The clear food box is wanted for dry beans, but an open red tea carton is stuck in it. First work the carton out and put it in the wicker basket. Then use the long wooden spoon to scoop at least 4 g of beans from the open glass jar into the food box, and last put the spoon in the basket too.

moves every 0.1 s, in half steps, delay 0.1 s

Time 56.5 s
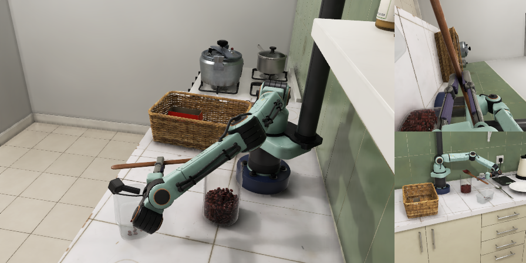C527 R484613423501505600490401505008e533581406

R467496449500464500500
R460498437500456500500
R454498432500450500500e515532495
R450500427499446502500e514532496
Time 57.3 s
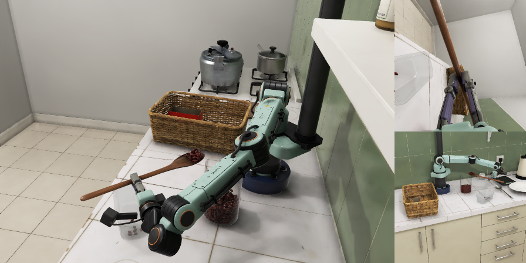C527 R470614403453506588490401501008e536590405

R453536433499446502500
R455544434499448502500
R457550438496448502500
R458554441495450501500
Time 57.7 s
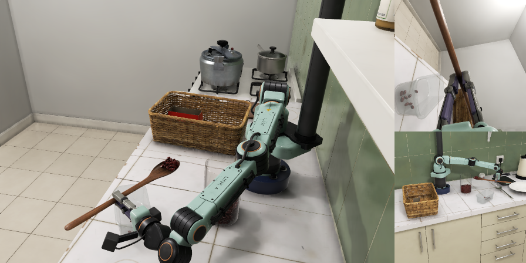C527 R463620393430505572491400499008e537596406

R462552446492452502500
R465548452487456502500
R473534463479464500500
R479520472471470497500
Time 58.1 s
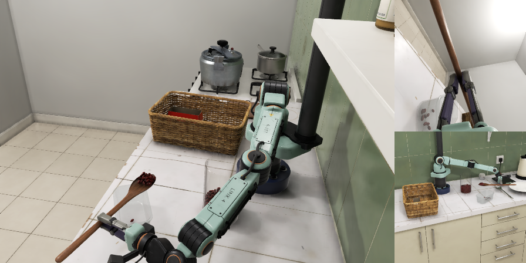C527 R457628385415508552492400503008e540602406

R487504483463478497500
R492490493455482494500
R498478503450486494500
R503472511447488492500
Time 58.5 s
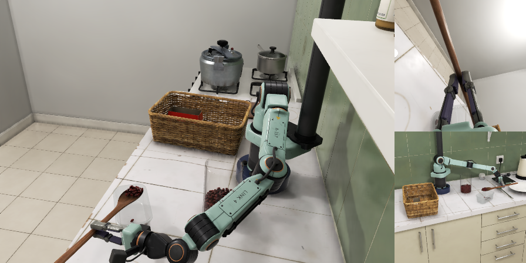C527 R455628384410520539489404524008e550604404

R506468517447490492500e566498494
R508466521445488491500e564490493
R510466527447488492500e563482495
R512464530447486492500e561474494
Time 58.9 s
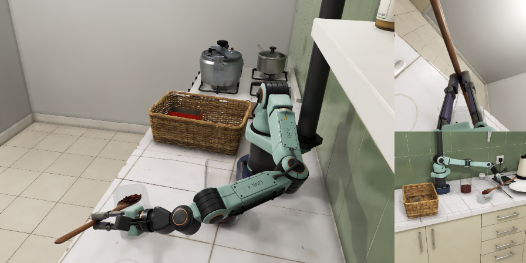C527 R456623386409534525482415550008e560603403

R512464535448486493500e555460493
R512464535451484492500e548454493
R511468532455486494500
R509474528462488494500
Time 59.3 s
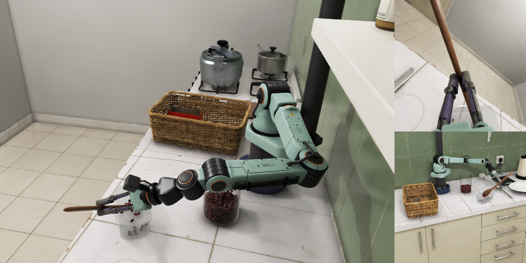C527 R458617392409542507474432569008e568597402

R507480520470492496500
R505486515479494497500
hold
R501496505
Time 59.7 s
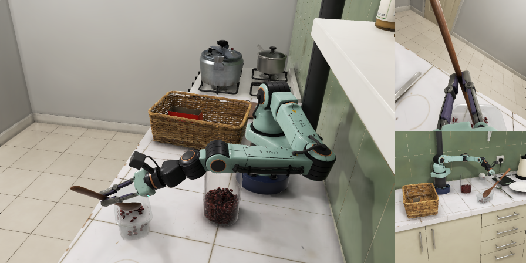C527 R459615394410544498470443577008e570593401

hold
hold
hold
hold
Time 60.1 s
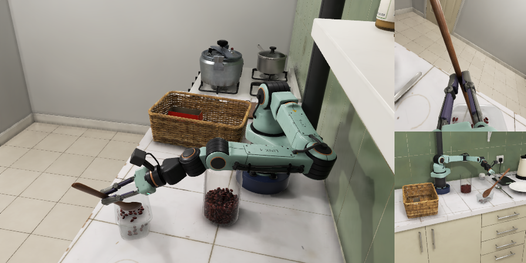C527 R459614395410544497470444577008e570593401

hold
R498490496506496494500
R493478492512494488500
R487460486523490476500
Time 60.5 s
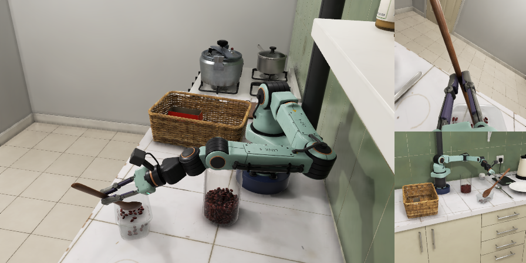C527 R459613394411546497468443576008e569591401

R486446487532488465500
R491438504535490460500
R499440530531494458500e439406506
R513452565522504462500
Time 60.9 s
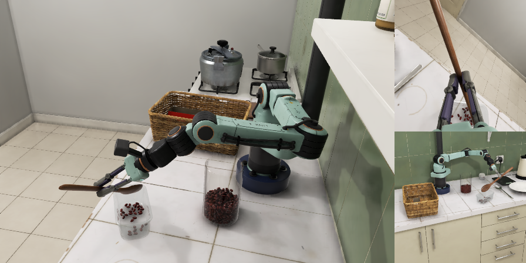C527 R458605394422562502453439564008e560576401

R525468596514512469500
R534480620507520472500
R540488634503524474500
R543492641501528475500e488464509
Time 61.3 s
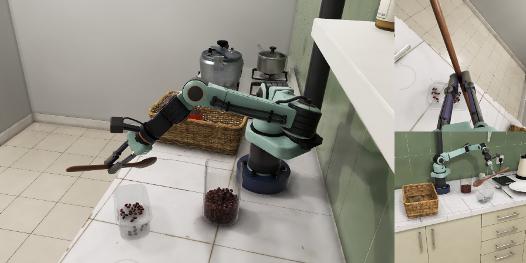C527 R462600410434574511448444564008e558567402

R544494644501528475500
R545496645500528477500
R545498645500528477500
R544498646498530476500e458464517
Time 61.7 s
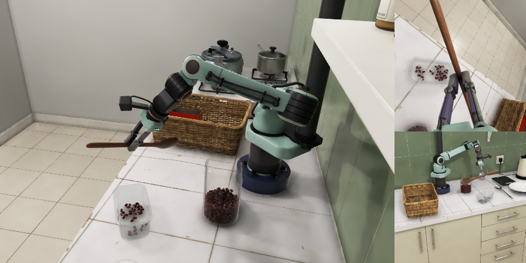C527 R469600433446582520451450572008e555562404

R543498645498530476500e444464521
R542500647498530476500e434464526
R540500646497530477500
R537502647495528476500e427444545
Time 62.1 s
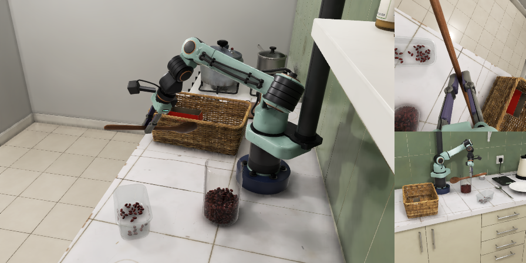C527 R476599455461588526457458579008e545556408

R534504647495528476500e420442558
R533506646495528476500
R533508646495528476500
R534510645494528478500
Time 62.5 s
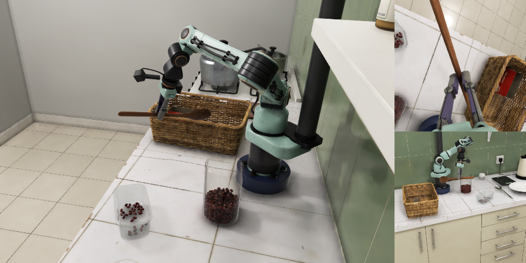C527 R481600478476593528464465587008e532547418

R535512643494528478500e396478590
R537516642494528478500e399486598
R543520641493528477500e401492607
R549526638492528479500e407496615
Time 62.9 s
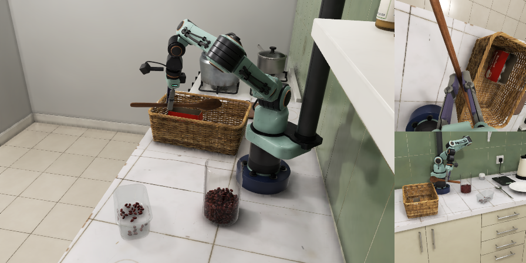C527 R487602500492596526474472593005e516544432

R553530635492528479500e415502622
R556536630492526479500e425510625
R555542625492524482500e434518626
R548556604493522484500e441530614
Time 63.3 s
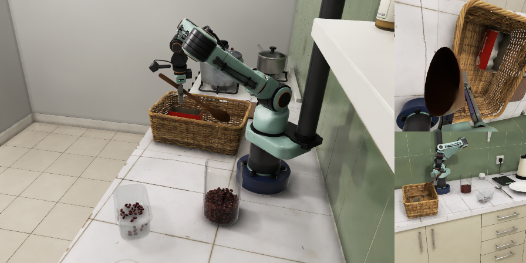C527 R495608521506597521485480597000e504545452

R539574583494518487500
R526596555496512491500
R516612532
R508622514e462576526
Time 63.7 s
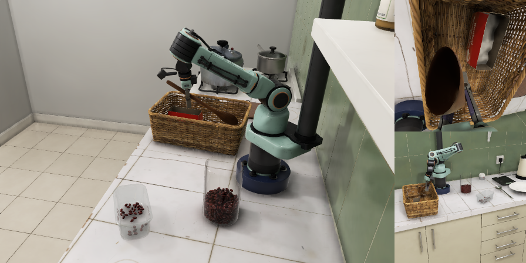C527 R500621532513598518491483598000e496552465

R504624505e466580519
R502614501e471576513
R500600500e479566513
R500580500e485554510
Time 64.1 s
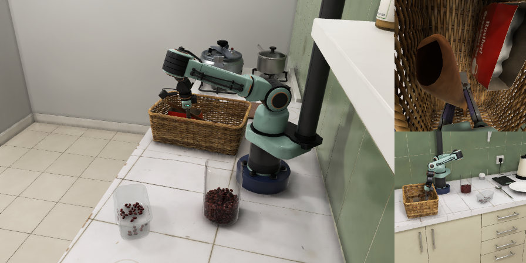C527 R501640533514597518492483598000e491564468

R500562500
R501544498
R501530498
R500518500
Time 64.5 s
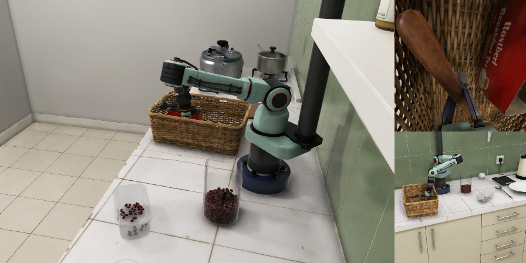C527 R501648533514597518492483598000e490570469

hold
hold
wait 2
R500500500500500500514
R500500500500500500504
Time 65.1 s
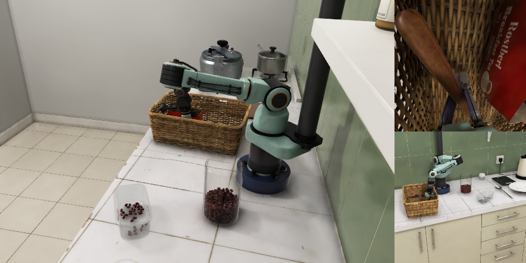C527 R501649533514597518492483598000e490570469

R500500500500500500510
hold
hold
hold
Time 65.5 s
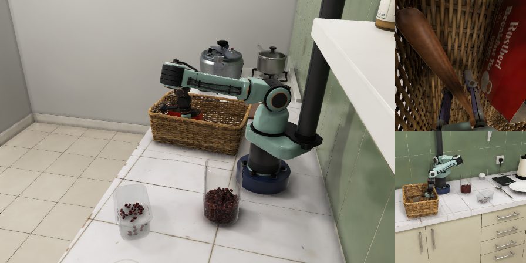C527 R501649533514597518492483598016e490570469

R500500500500500500512
hold
hold
hold
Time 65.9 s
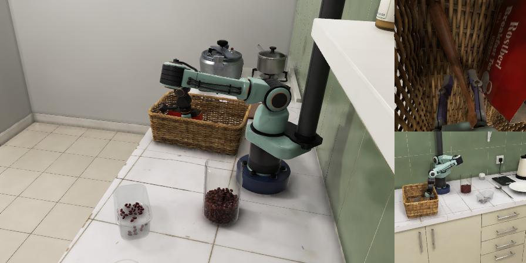C527 R501649533514597518492483598028e490570469

hold
hold
hold
R499492497
R498480496
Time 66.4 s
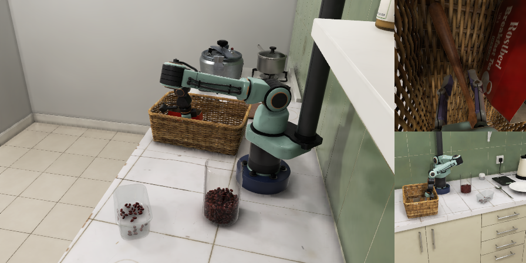C527 R501649533514597518492483598028e490570469

R495458493
R493436492
R493412492e517444480
R495392493e524434479
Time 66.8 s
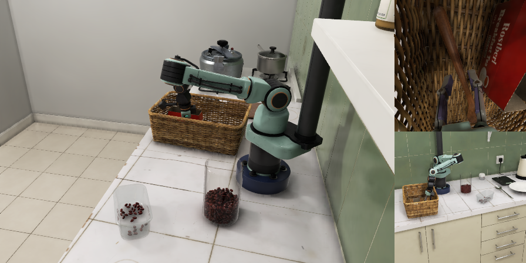C527 R500643532513597518492483598028e491564467

R496376495e530424480
R499364497500500500540e537416484
R498358499500500500540e541414489
R500354500500500500540e546416492
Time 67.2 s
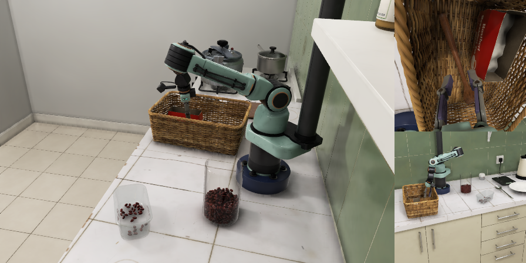C527 R499623531513597518492483598028e497552464

R500358500498500499540
R502366501498500499540
R502390501501500498537
R502418501e545442506
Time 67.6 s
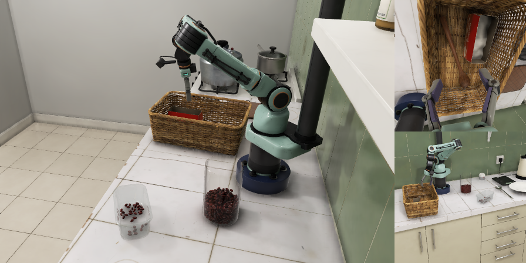C527 R499601531513598517492484598082e504540463

R501452503
hold
R500492500
hold
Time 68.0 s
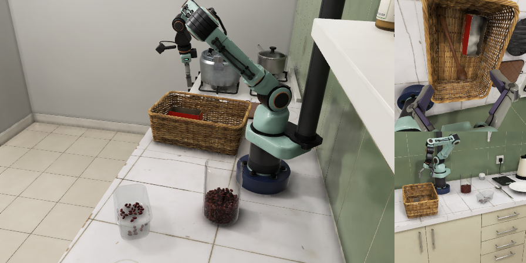C527 R500593531514597518492483598092e508535464

R500498500
hold
hold
hold
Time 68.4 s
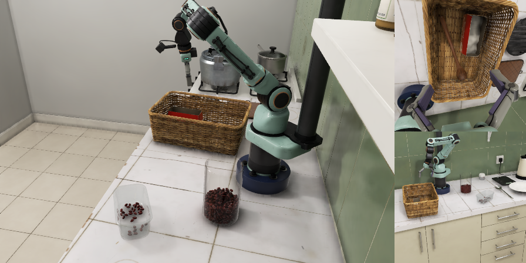C527 R500593531514597518492483598092e508535464

hold
hold
hold
hold
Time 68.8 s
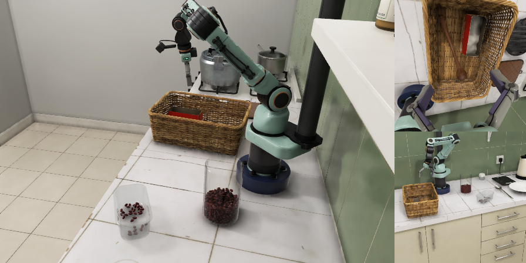C527 R500593531514597518492483598092e508535464

done
